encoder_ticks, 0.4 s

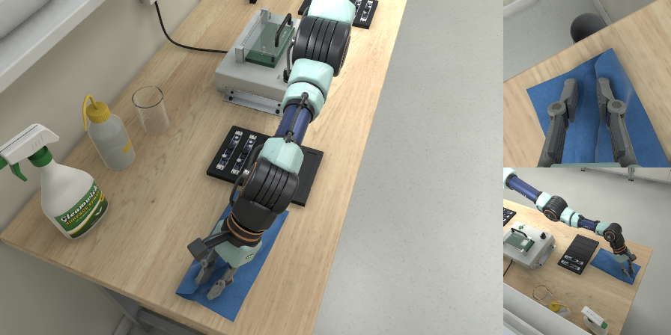R joints 25 55 33 -20 -57 35, 635 -375 21, 35 -49 -80, -80 -59 1, 23. Torso joints 288. Base. Camera 875 -313 703, -59 4 -81, 9 100 -1
2335,2671,2425,1815,1403,2441,23,288,0,0,2048

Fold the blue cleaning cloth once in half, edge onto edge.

2338,2660,2447,1819,1395,2434,13,288,0,0,2048
